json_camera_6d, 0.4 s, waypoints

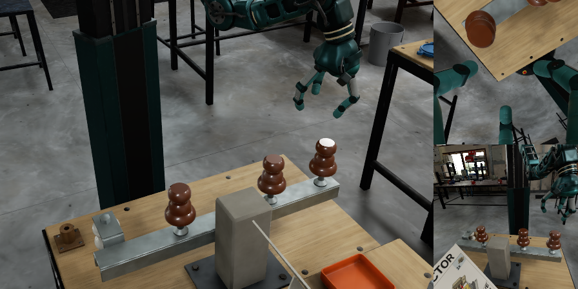R 225 -95 1124, -21 74 64, -82 -49 30, 79, tips 0 -48 153, 41 24 152, -41 24 152. Base. Camera 878, 1 -83 -56
{"arm": {"position": [0.225, -0.095, 1.124], "rotation": [-0.534, 0.461, -0.709, -0.819, -0.491, 0.297], "gripper": 0.079, "thumb": [0.000, -0.048, 0.153], "index": [0.041, 0.024, 0.152], "middle": [-0.041, 0.024, 0.152]}, "base": [0.000, 0.000, 0.000]}

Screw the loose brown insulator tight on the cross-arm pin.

{"done": true}
